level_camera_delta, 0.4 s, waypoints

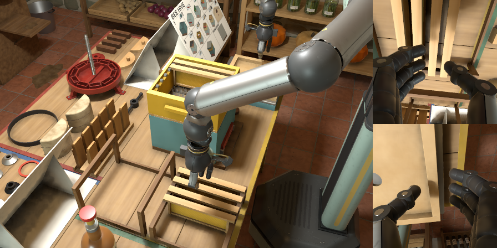R 359 968 1514, 3 100 5, 37 -6 93, 41, tips 0 -30 145, 23 29 146, 0 29 147, -23 29 147. L 33 885 687, 3 100 6, -37 6 -93, 27, tips 0 23 145, 23 -22 147, 0 -22 147, -23 -22 146. Base. Camera 1084, 0 69 72, 100 1 0

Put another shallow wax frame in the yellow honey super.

R500500500500500500501t500500500i500500500m500500500r500500500 L500572462500500501499t500500500i500500500m500501500r500501500 B500500500
